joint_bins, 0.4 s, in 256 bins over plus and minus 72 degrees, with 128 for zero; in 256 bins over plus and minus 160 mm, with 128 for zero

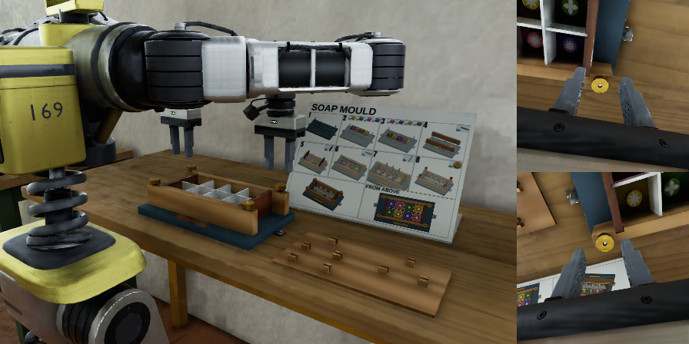R joints 90 41 -95 107 89 -86 -111, 419 -147 982, 0 0 -100, 4 100 -1, 42. L joints 117 35 -127 114 -76 63 65, 394 145 981, 0 0 -100, 7 100 0, 42. Torso joints 460. Base. Camera -335 -616 1233, 78 55 -29, 57 -82 0

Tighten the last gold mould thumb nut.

127 127 128 125 127 129 101 98 127 126 129 121 131 129 197 96 128 128 128 128
